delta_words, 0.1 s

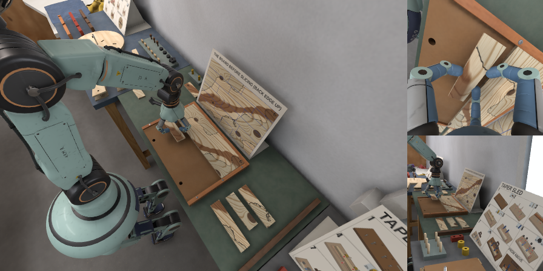R -123 653 459, -4 100 -3, 83 5 56, 43, tips 0 -32 132, 24 16 131, -24 16 131. Base. Camera 693, 0 84 54, 100 0 0

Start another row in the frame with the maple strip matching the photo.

R left 3 down 10 away 7 tipaway 1 close 15t500506498i498496498m502496498 B500500500
